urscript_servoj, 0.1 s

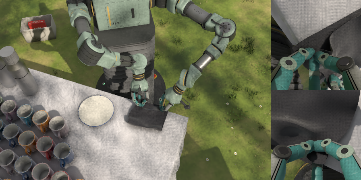R joints 101 -5 -130 113 -145 78 54, 449 25 30, 47 -4 -88, -52 -82 -24, 0, tips 0 -8 146, 5 -1 143, -6 7 148. L joints 88 44 -116 103 -94 41 22, 494 134 23, 10 -49 -86, 93 -26 26, 0, tips 0 5 147, 10 -4 151, -3 -5 147. Torso joints 277. Camera 1193 -54 1278, -56 4 -83, 15 99 -5
servoj([1.7567, -0.0811, -2.2709, 1.9727, -2.5249, 1.3598, 0.9408]) # right
rq_move(255) # right
set_thumb([0.000, -0.008, 0.146]) # right
set_index([0.005, -0.001, 0.143]) # right
set_middle([-0.006, 0.007, 0.148]) # right
servoj([1.5352, 0.7677, -2.0253, 1.7936, -1.6448, 0.7178, 0.3754]) # left
rq_move(255) # left
set_thumb([0.000, 0.005, 0.147]) # left
set_index([0.010, -0.004, 0.151]) # left
set_middle([-0.003, -0.005, 0.147]) # left
set_torso([0.277])

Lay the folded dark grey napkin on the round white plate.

servoj([1.7537, -0.0809, -2.2670, 1.9403, -2.5078, 1.3437, 0.9154]) # right
rq_move(190) # right
set_thumb([0.000, 0.019, 0.127]) # right
set_index([-0.025, -0.014, 0.118]) # right
set_middle([0.027, -0.016, 0.115]) # right
servoj([1.5215, 0.7693, -2.0068, 1.7433, -1.5646, 0.7525, 0.2259]) # left
rq_move(166) # left
set_thumb([0.000, -0.024, 0.126]) # left
set_index([-0.034, 0.019, 0.110]) # left
set_middle([0.031, 0.018, 0.113]) # left
